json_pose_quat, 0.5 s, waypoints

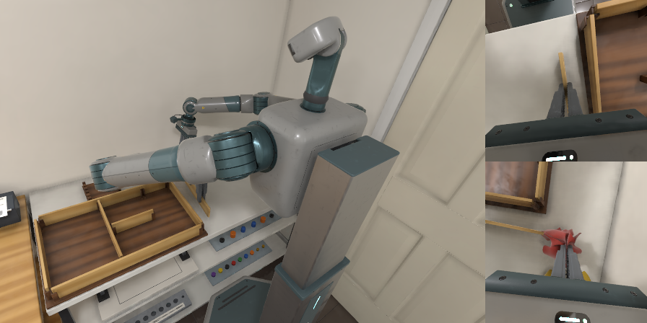R 693 81 95, -1 21 -98, 100 1 0, 4. L 407 124 42, 2 -1 -100, 4 100 0, 7. Base. Camera -352 576 855, 63 -55 -56, -59 -80 12
{"right": {"position": [0.693, 0.081, 0.095], "rotation": [0.075, -0.700, -0.706, -0.072], "gripper": 0.004}, "left": {"position": [0.407, 0.124, 0.042], "rotation": [0.010, 0.022, 1.000, -0.003], "gripper": 0.007}, "base": [0.000, 0.000, 0.000]}

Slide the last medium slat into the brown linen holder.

{"right": {"position": [0.695, 0.081, 0.095], "rotation": [0.075, -0.701, -0.706, -0.073], "gripper": 0.005}, "left": {"position": [0.372, 0.135, 0.104], "rotation": [0.000, 0.019, 1.000, -0.001], "gripper": 0.000}}
